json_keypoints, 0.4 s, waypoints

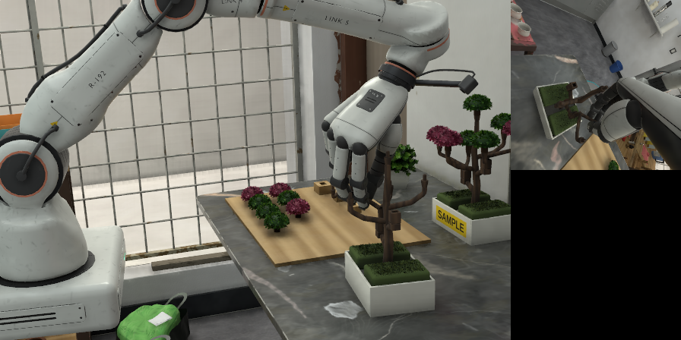R 608 -19 158, -5 25 -97, -84 -54 -10, 2, tips 21 53 176, 33 77 178, 9 77 178, -15 61 80, -31 60 73. Base. Camera 289 -1169 544, 11 96 -27, 99 -13 -6
{"arm": {"points": [614.4, -48.7, 274.1, 617.7, -12.5, 159.1, 599.0, -24.6, 157.0], "thumb": [21.2, 53.1, 175.8], "index": [33.4, 76.9, 177.9], "middle": [9.1, 76.7, 178.2], "ring": [-14.7, 60.7, 79.7], "little": [-31.2, 59.9, 72.6]}, "base": [0.0, 0.0, 0.000]}

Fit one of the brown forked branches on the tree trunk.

{"arm": {"points": [614.3, -48.0, 266.5, 616.8, -12.5, 151.4, 600.1, -23.3, 149.5], "thumb": [21.6, 66.7, 171.1], "index": [31.9, 69.9, 175.5], "middle": [8.7, 71.1, 175.8], "ring": [-14.3, 60.5, 79.0], "little": [-30.5, 59.8, 72.6]}}
